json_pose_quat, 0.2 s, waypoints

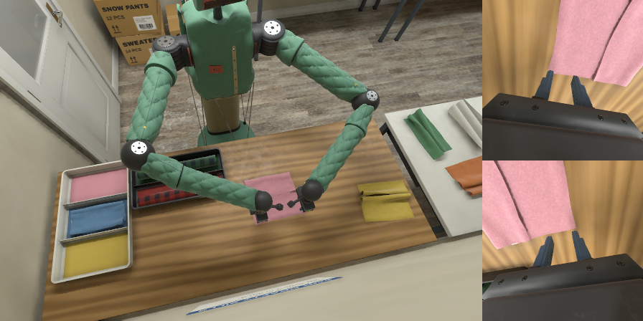R 823 9 85, 0 0 -100, 100 -2 0, 36. L 825 222 85, 0 0 -100, -100 1 0, 36. Base. Camera 1075 -143 1272, -42 11 -90, 23 97 1
{"right": {"position": [0.823, 0.009, 0.085], "rotation": [0.002, 0.714, 0.700, -0.001], "gripper": 0.036}, "left": {"position": [0.825, 0.222, 0.085], "rotation": [0.002, 0.703, -0.711, 0.001], "gripper": 0.036}, "base": [0.000, 0.000, 0.000]}

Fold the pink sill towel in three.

{"right": {"position": [0.824, 0.011, 0.072]}, "left": {"position": [0.826, 0.224, 0.073]}}
